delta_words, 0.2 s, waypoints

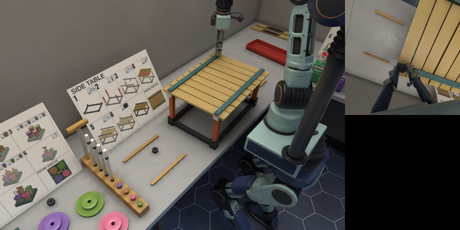R 225 650 1196, 0 100 0, -8 0 -100, 25. Base. Camera 880, 0 67 74, 100 0 0

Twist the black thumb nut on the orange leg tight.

R right 1 down 3 near 1 cw 5 close 25 B499500500
